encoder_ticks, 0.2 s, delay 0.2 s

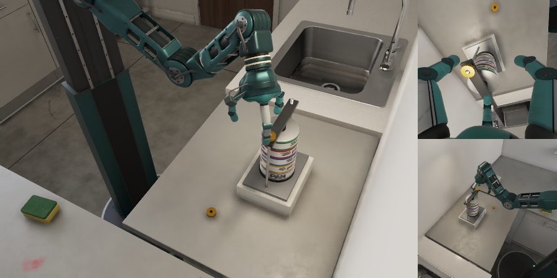R joints -18 51 87 -30 -107 -146, 607 117 300, 1 2 -100, -84 54 1, 113, tips 0 -65 153, 55 32 153, -56 32 153. Torso joints 817. Base. Camera 1064 -404 932, -56 43 -71, 66 74 -7
1846,2625,3035,1703,835,390,113,0,-65,153,55,32,153,-56,32,153,817,0,0,2048

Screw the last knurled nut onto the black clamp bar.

1924,2507,3163,1796,868,308,84,0,-54,153,42,24,153,-42,24,153,817,0,0,2048
